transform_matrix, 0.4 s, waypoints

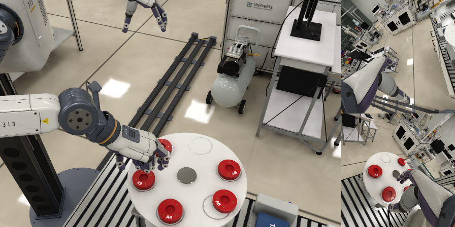R 420 -476 1167, 0 0 -100, 100 0 0, 75, tips 15 2 124, 24 92 125, 6 92 125, -10 41 66, -21 39 60. L 449 -52 1289, 0 0 -100, -100 0 0, 96, tips 15 12 123, 21 -106 124, 4 -106 125, -13 -107 122, -28 -104 102. Base. Camera 451 -916 1746, 6 72 -69, 100 -9 0
right matrix: -0.001 1.000 0.000 0.420 1.000 0.001 0.000 -0.476 0.000 0.000 -1.000 1.167; gripper: 0.075; thumb: 0.015 0.002 0.124; index: 0.024 0.092 0.125; middle: 0.006 0.092 0.125; ring: -0.010 0.041 0.066; little: -0.021 0.039 0.060
left matrix: 0.002 -1.000 0.000 0.449 -1.000 -0.002 -0.001 -0.052 0.001 0.000 -1.000 1.289; gripper: 0.096; thumb: 0.015 0.012 0.123; index: 0.021 -0.106 0.124; middle: 0.004 -0.106 0.125; ring: -0.013 -0.107 0.122; little: -0.028 -0.104 0.102
base: 0.000 0.000 0.000

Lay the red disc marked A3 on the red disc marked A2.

right matrix: 0.000 1.000 0.000 0.421 1.000 0.000 -0.001 -0.476 -0.001 0.000 -1.000 1.118; little: -0.021 0.039 0.059
